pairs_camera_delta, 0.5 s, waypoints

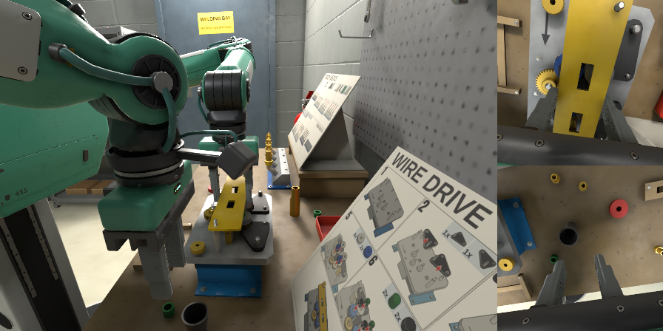R -91 122 294, 3 93 36, -8 36 -93, 37. L -33 61 531, 4 93 36, 100 -1 -8, 56. Base. Camera 379, -4 -93 -36

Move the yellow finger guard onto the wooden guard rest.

R: position x=+0 y=+0 z=+0 | L: position x=-1 y=-14 z=-5 rotation rx=+0.1 ry=-0.1 rz=+0.1 grip=-10 | base forward=+0 left=+0 turn_left=+0.0
